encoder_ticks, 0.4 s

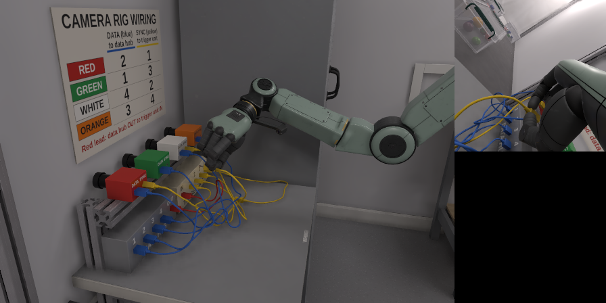R joints -13 33 78 62 -84 -87, 664 352 170, 27 49 -83, -25 86 43, 0, tips 22 42 128, 25 68 131, 8 54 75, -13 52 67. Torso joints 631. Camera 197 963 512, 53 -77 -36, -83 -56 0
1898,2427,2935,2752,1094,1063,0,22,42,128,25,68,131,8,54,75,-13,52,67,631

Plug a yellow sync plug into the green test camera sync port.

1896,2528,2749,2765,1114,968,1,23,48,125,25,63,128,8,54,75,-13,52,67,631
